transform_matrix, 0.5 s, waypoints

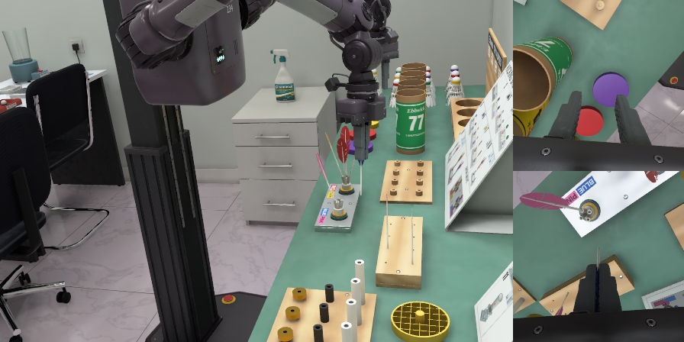R 482 -96 167, -1 -16 -99, 38 91 -15, 1. L 425 308 206, 0 0 -100, -81 -59 0, 36. Camera 771 -1191 618, -41 83 -38, 91 40 -11
right matrix: -0.924 0.382 -0.007 0.482 0.379 0.912 -0.156 -0.096 -0.053 -0.146 -0.988 0.167; gripper: 0.001
left matrix: 0.587 -0.810 0.003 0.425 -0.810 -0.587 -0.002 0.308 0.003 -0.001 -1.000 0.206; gripper: 0.036

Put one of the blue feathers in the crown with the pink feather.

right matrix: -0.992 -0.126 0.028 0.428 -0.129 0.970 -0.204 -0.077 -0.002 -0.206 -0.978 0.169; gripper: 0.000
left matrix: 0.587 -0.810 0.003 0.425 -0.810 -0.587 -0.001 0.308 0.003 -0.002 -1.000 0.206
